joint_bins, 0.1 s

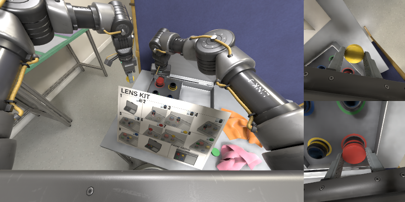R joints 92 -7 -116 44 -68 11 152, 677 -53 73, 17 -2 -98, 12 99 0, 51. L joints 108 9 -116 79 -71 22 92, 593 121 167, 0 0 -100, 92 39 0, 43. Torso joints 716. Base. Head 0 54. Camera 123 0 602, 58 0 -81, 0 -100 0

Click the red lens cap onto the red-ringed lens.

128 128 128 127 128 128 128 95 128 128 128 128 128 128 128 77 128 128 128 128 128 128
